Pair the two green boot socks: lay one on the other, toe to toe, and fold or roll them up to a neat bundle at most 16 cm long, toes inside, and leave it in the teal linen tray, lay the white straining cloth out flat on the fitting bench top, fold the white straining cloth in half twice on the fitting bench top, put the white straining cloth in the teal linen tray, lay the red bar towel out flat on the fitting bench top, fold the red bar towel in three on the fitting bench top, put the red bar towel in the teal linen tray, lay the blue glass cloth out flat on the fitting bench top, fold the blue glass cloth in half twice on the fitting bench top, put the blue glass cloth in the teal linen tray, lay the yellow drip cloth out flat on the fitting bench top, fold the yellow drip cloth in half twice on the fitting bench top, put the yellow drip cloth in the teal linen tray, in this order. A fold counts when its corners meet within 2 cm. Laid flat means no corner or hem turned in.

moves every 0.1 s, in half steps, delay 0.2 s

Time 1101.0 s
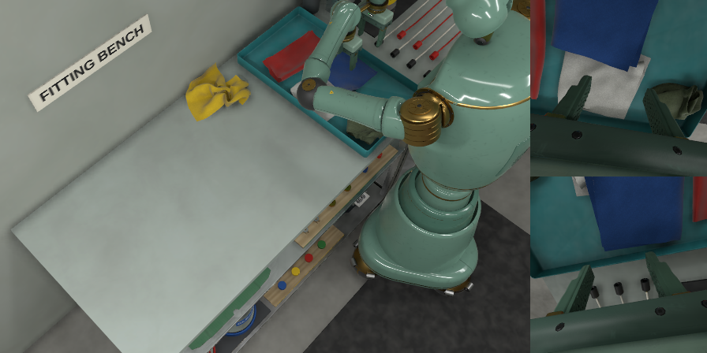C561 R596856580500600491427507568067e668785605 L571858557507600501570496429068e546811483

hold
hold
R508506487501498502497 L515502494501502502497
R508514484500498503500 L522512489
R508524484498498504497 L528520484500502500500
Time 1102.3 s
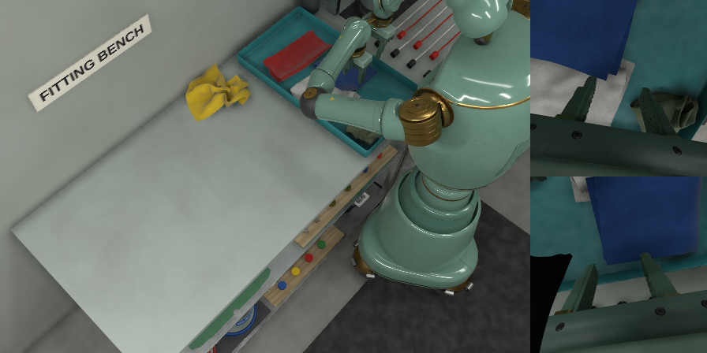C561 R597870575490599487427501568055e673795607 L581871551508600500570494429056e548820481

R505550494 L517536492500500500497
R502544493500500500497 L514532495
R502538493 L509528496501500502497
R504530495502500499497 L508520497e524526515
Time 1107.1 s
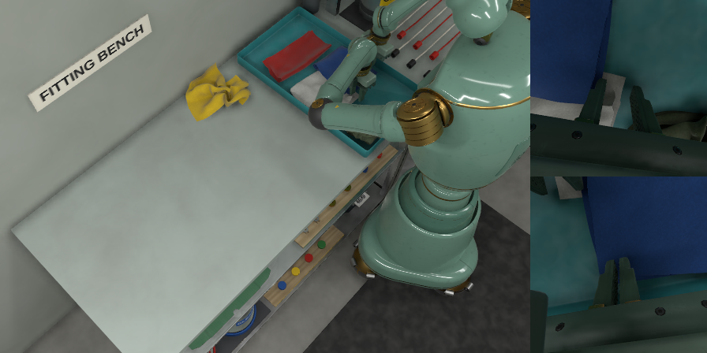C561 R598887574486598486428499569005e674807605 L587891547504600494563493423032e555832481

hold
L503502498
hold
L503504498
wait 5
R504504495
R504508495
R505510496
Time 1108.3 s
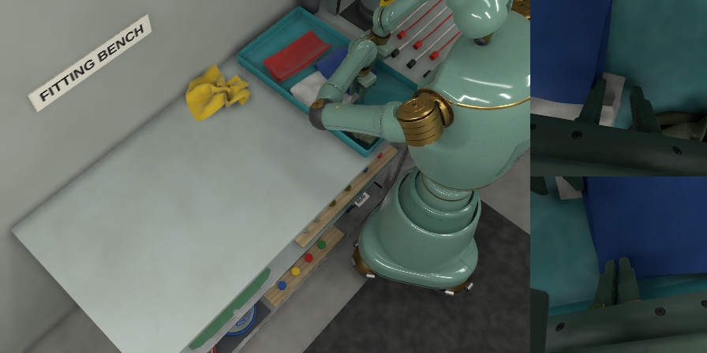C561 R598887574486598486428499569005e674807605 L587891547504600494563493423032e555832481

R503512498
R503514498
R503514498
R503514498
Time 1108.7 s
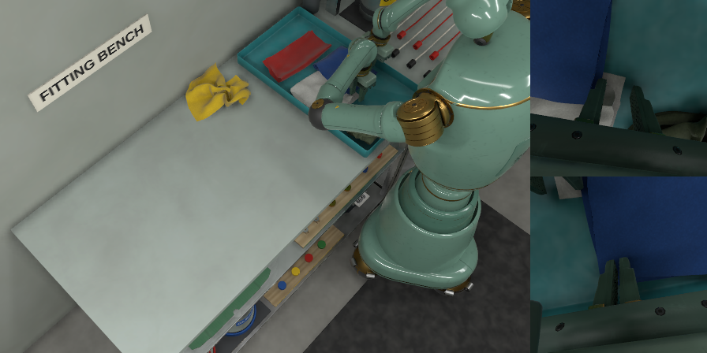C561 R598889573486598486428499569005e674808605 L587891547504600494563493423032e555832481

R503514498
R503512498
R505500496
R503500498
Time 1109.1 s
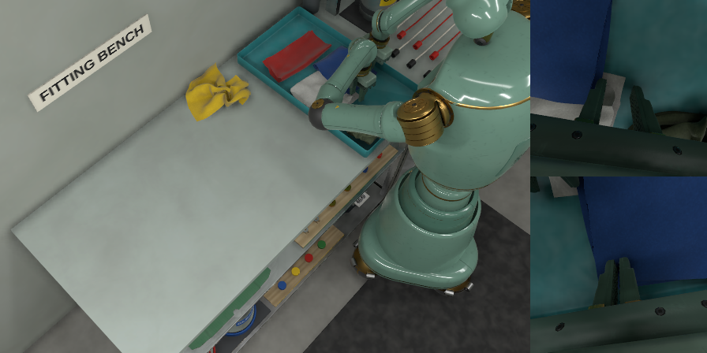C561 R598891573486598486427499569005e673810605 L587891547504600494563493423032e555832481

hold
hold
hold
hold
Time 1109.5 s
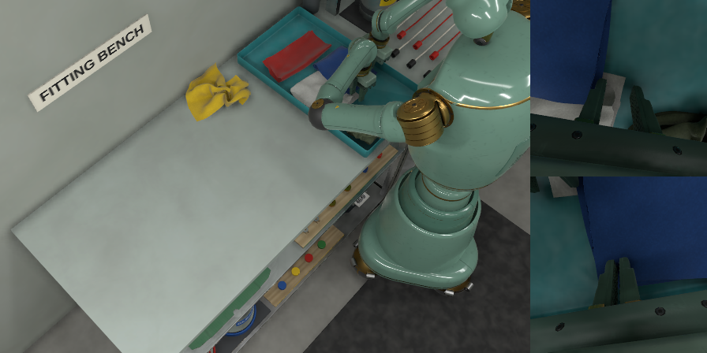C561 R597891574486598486428499569005e673810605 L587891547504600494563493423032e555832481

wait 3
R506504498
R507504500
R510504500
R510504500
R510504500
R510504500
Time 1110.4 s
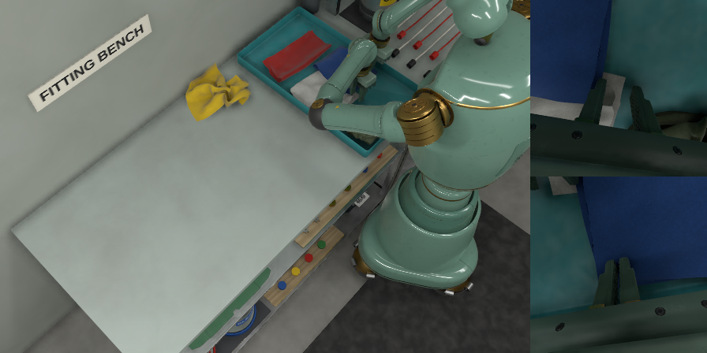C561 R598891574486598486428499569005e674810605 L587891547504600494563493423032e555832481

R510504500
R511506502
R511506502
R510504503
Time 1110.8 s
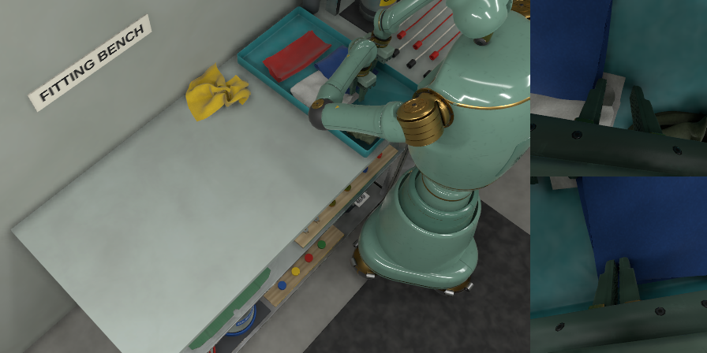C561 R599891575486598486428499569005e675810605 L587891547504600494563493423032e555832481

L503502498
hold
L503504498
hold
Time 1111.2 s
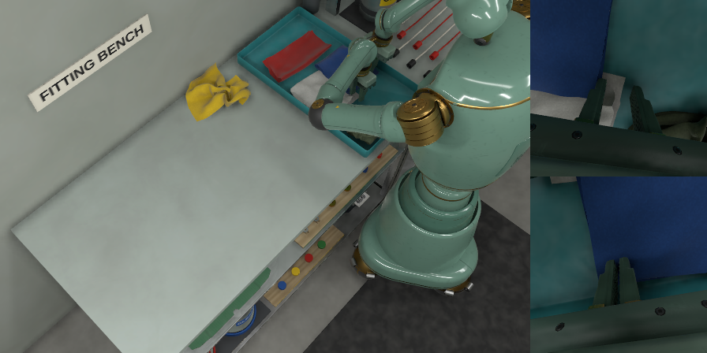C561 R600891575486598486428499569005e677810606 L587891547504600494563493423032e555832481

hold
R505498496 L505496496
R505488496502498499504 L504486495
R504474495 L504474495
R502464493502500499507 L502464493500502500503
R501458494502500499500 L502458496500500500500
R499456496502498496510 L502454499500498500505
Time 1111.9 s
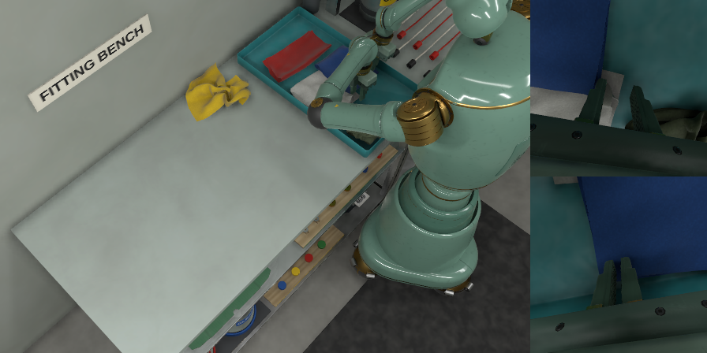C561 R601888575486598486427499568008e677808606 L587889547504600494563493423032e554830481

R499456498502498493500 L501454502502496499500
R500456497504500492511 L495454504503494498505
R500456497503500490500 L492454503503494498500
R500456497503498490510 L490456503502494499504
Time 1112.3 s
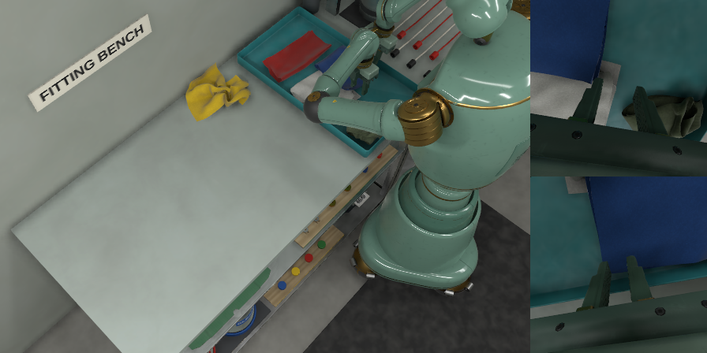C561 R600879575488598487427500568022e676802607 L587879547505600495564493423040e551824482

R500454497503498490500 L486456505503494500500
R500452497504498489508 L485458506504494499504
R499456496504498492500 L484462505503494498500
R497462492502498493504 L485470504502494499500
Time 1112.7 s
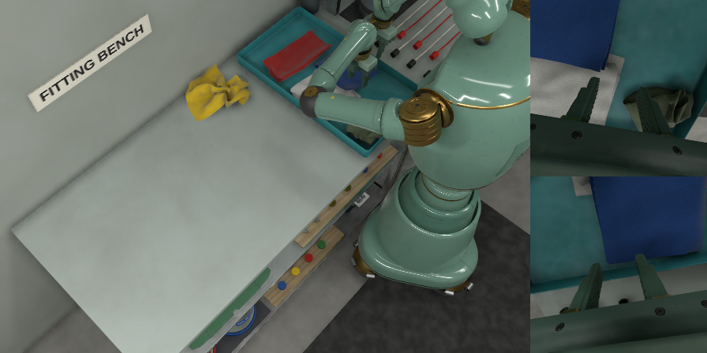C561 R599869576494599489427504568043e673795607 L584870548506600497567493426049e548818482

R501472494502498493500 L488476504503496500500
R505480494 L490482503
R505490494 L494490502
L500496500500498500505
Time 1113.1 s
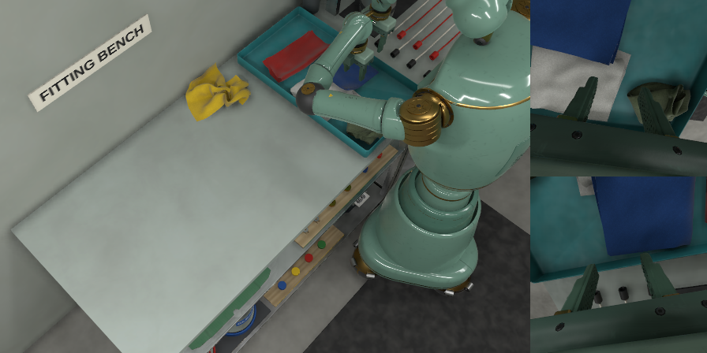C561 R598860577500600491427506568055e670788606 L580863549508600499570494429053e545813481

hold
L503498498500500500497
hold
hold
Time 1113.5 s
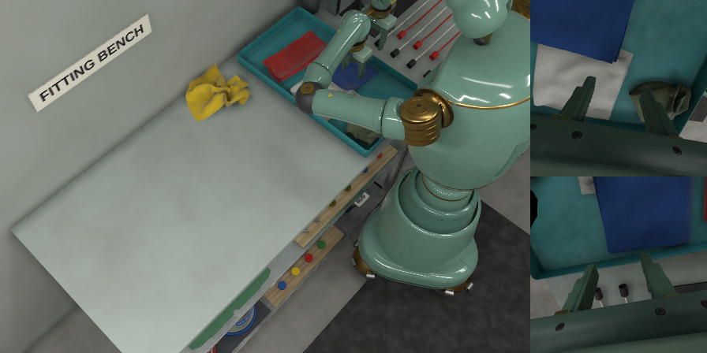C561 R598859577500600491427506568055e670787606 L579862549508600499570494429058e545812480

L503500500
hold
hold
R503498498502504499500 L498496501501494502500
R501496502502510499503 L494492505501486502503e515516516
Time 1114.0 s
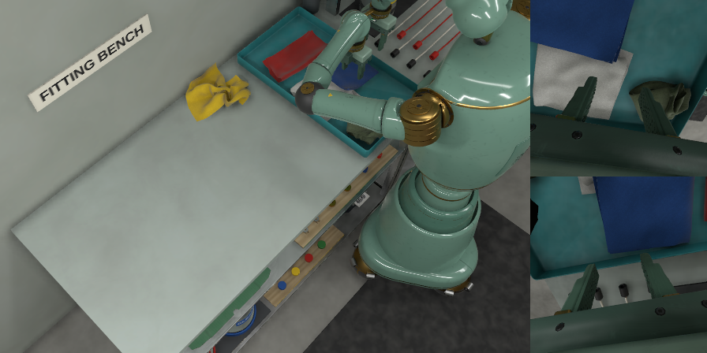C561 R598859577500600491427506568055e670787606 L579862549508600499570494429055e545812480

R499492506501514502500 L488488511504478502500
R499490508500518503497 L488488517504472502497
R500490513502524503500 L484484519504468502500
R498488517502526503500 L481482522504464502497
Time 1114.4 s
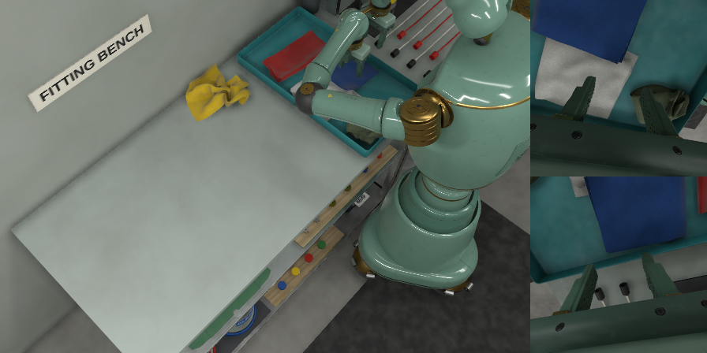C561 R598858579499600492434506574057e670786606 L576860551507600502578495438058e545812480

R496488515502526503500 L480482523505464504500
R498488514501528502497 L480484523505464504500
R498490514501528502507 L481484522504464502500
R497490512501526504500 L482482523504464502500
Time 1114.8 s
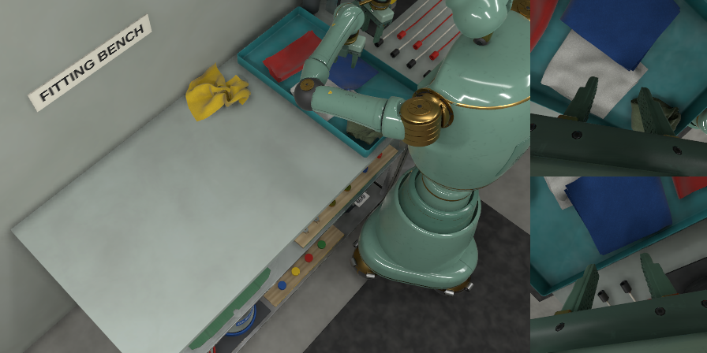C561 R596855584495600493450503587052e672784606 L571857556505600506592498461052e544809481

R497490512502524503500 L482480523505464504500
R496490515501526502500 L487480522505466504497
R498490514501526502500 L488482521505468504507
R500490513502526503497e466508491 L487484520504466502500
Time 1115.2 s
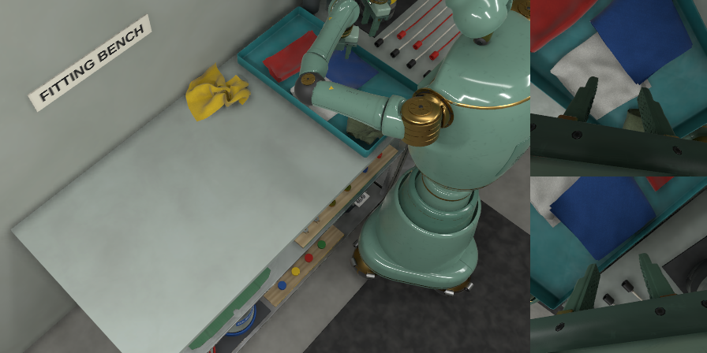C561 R594853590492600495470502595052e674782607 L565854562501600508599500489052e544805483

R500490510502526503500 L489482518505466504500
R500488510501524502500 L492480519507468502500
R500490510501524502500 L494478519507470502500
R497492510501524502500 L497478520505470504500
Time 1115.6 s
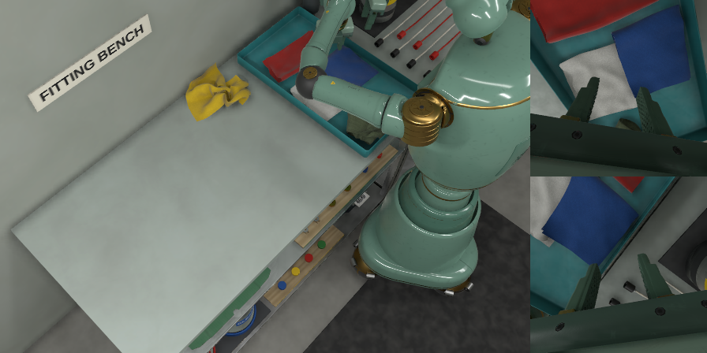C561 R592851595489599499492501600049e675780607 L559852567497599510598502517049e545801485

R499490508501524502500 L500480517505470504503
R502490509501524502503 L502480516507470502497
R502492506501522502500 L505480514507474502497
R504494502501518502497 L510482513505480504497
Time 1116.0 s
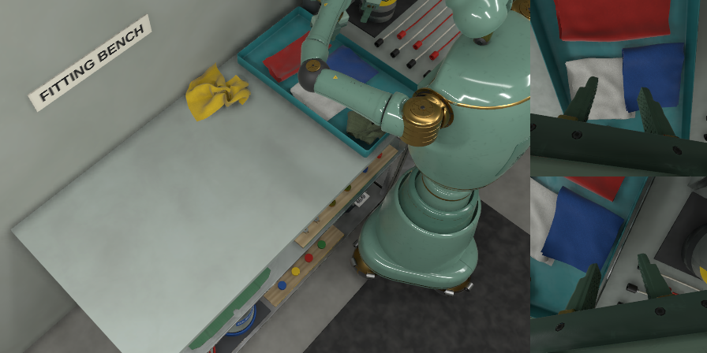C561 R590848601487599502514500599049e675778606 L554848571492599511590502544052e547797488

R504496495501514502500 L516484511504486502497
R504496489501508502500 L522486506504494502500
L527490502
hold
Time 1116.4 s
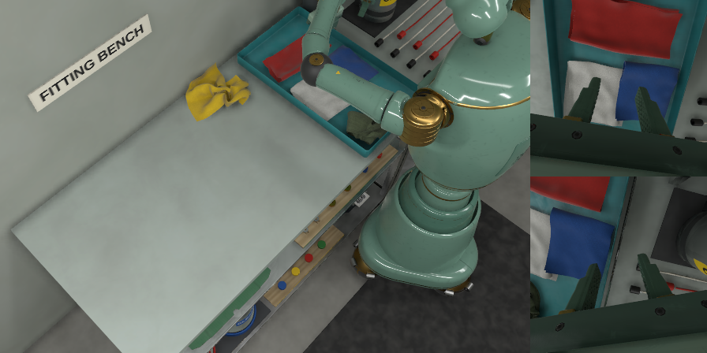C561 R589847606485599505530500595049e676776606 L550846575489599510578502562046e548795491

hold
R507504480499494498503 L536492495
hold
R509502478500496497497
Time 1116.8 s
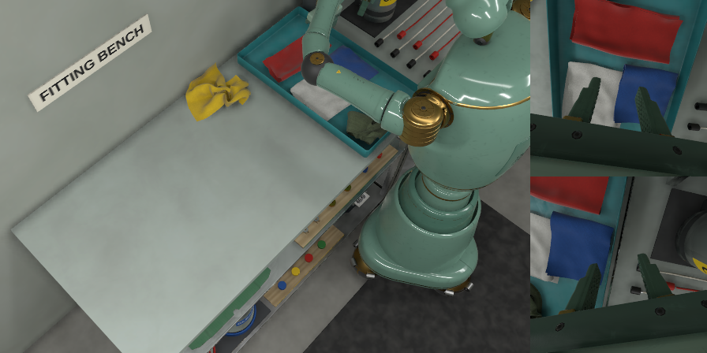C561 R589846606485599505531500595049e676776606 L549846575488599511577502564046e549794491

R509502478
R508502477499494498497
hold
R507504480
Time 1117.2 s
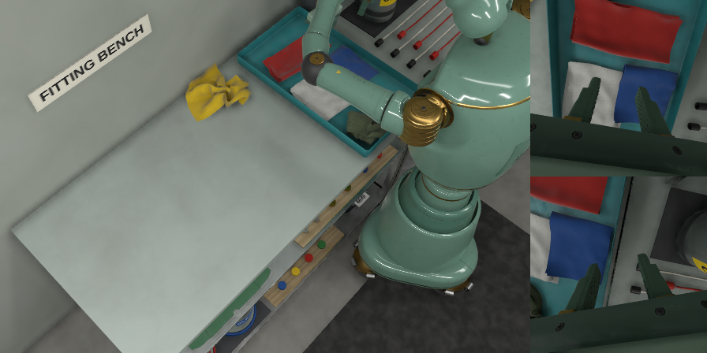C561 R589846606485599505532499595046e676775606 L549846575488599511577502564046e549794491

hold
B500505500
B500514500
B500523500
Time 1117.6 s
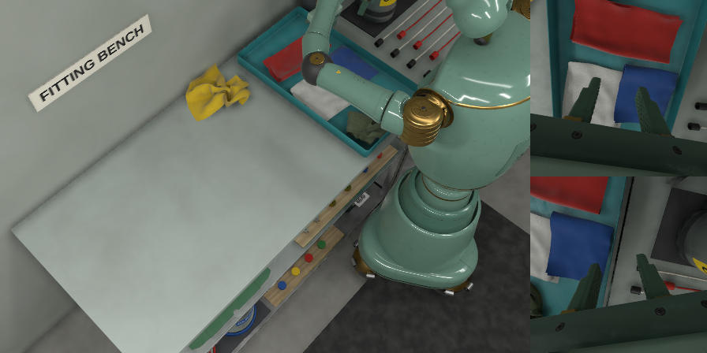C561 R589846606485599505532500595046e676776606 L549846575488599511577502564046e549794491

L534492492503510500500 B500532500
R506502475 L535492494 B500542500
B500549500
B500555500
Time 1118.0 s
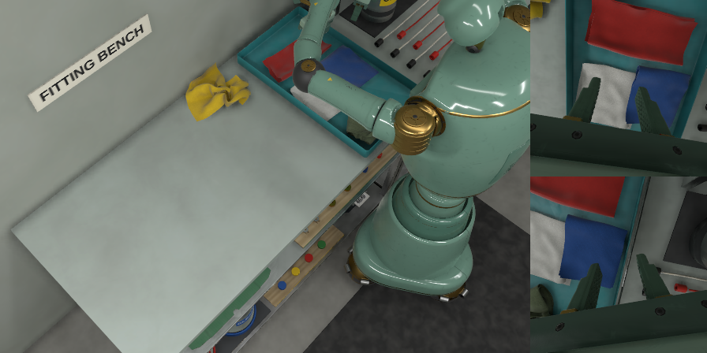C561 R581846598485599505532500595046e670776599 L542846567488599510577503564046e542794485

B500561500
B500565500
B500568500
B500569500
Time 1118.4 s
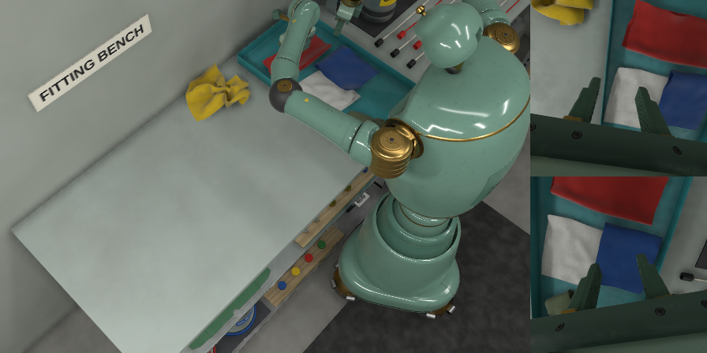C561 R565846580485599505532500595046e654776582 L525846549488599510577503564046e526794468

B500568500
L535492496 B500567501
B499563501
B499559500
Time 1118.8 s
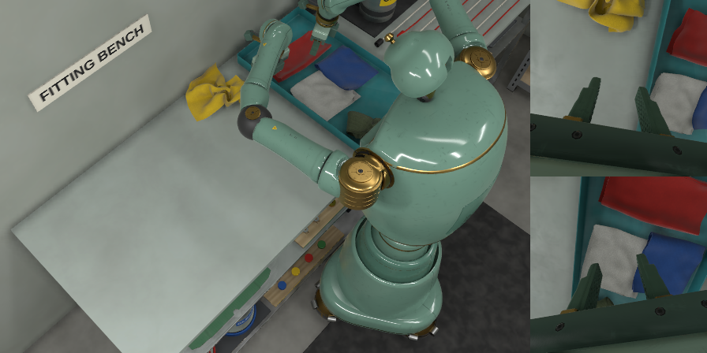C561 R544846559485599505532500595046e634776561 L504846528488599510577502564046e506794447

B499552501
B499545501
B499537501
B499528500
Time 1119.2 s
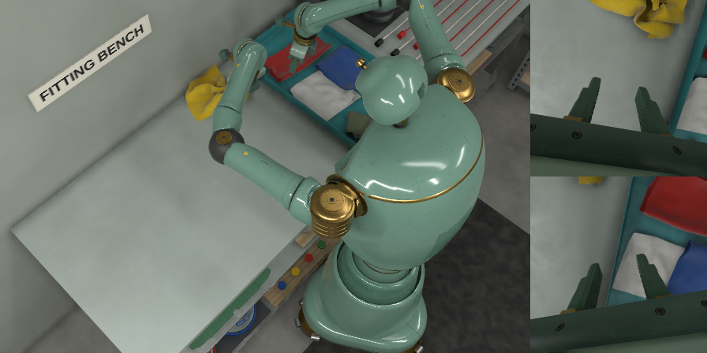C561 R527846541485599505532500595046e616776543 L487846510488599511576502564046e489794428

B499519500
B499509501
hold
hold
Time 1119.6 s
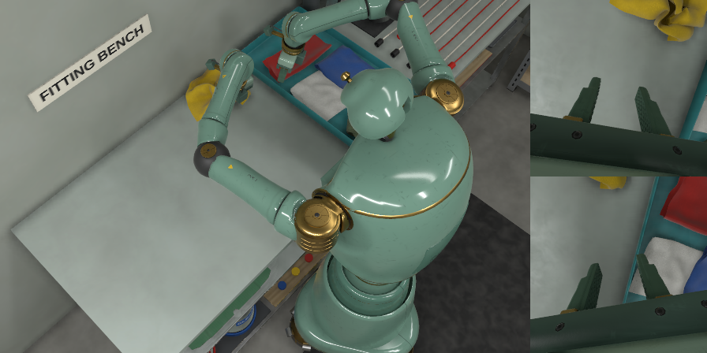C561 R520846533485599505532500595046e607776534 L480846502488599511576502564046e480794419

hold
hold
hold
hold
